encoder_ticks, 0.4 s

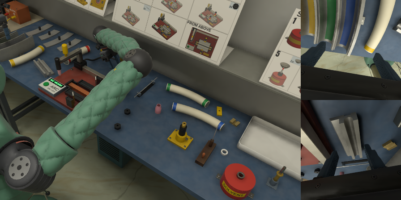R joints 117 10 -115 86 -76 96 -33, 807 42 76, 8 -45 -89, 98 18 -1, 60. L joints -54 86 81 114 99 -116 23, 508 652 166, 0 0 -100, 0 -100 0, 110. Torso joints 472. Camera -111 -808 992, 62 40 -68, 60 -79 8
3380,2157,734,3030,1185,3141,1676,60,1436,3027,2975,3348,3180,730,2306,110,472

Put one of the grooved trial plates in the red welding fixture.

3366,2156,739,3015,1185,3127,1678,60,1437,3027,2975,3348,3180,730,2306,110,472
